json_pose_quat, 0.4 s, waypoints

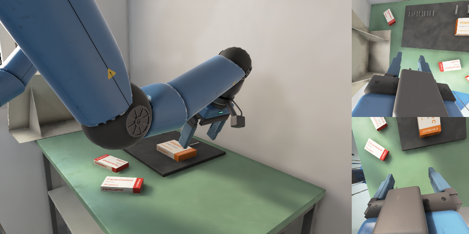R 562 -38 158, 0 44 -90, 100 0 0, 94. L 453 433 254, 54 23 -81, -5 -95 -31, 46. Base. Camera 93 -509 405, 61 74 -28, 77 -63 2
{"right": {"position": [0.562, -0.038, 0.158], "rotation": [0.159, -0.688, -0.690, -0.158], "gripper": 0.094}, "left": {"position": [0.453, 0.433, 0.254], "rotation": [0.142, -0.948, 0.068, -0.277], "gripper": 0.046}, "base": [0.000, 0.000, 0.000]}

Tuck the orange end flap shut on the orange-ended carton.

{"right": {"position": [0.563, -0.038, 0.196], "rotation": [0.160, -0.689, -0.690, -0.158]}, "left": {"position": [0.454, 0.433, 0.292], "rotation": [0.141, -0.948, 0.068, -0.276]}}
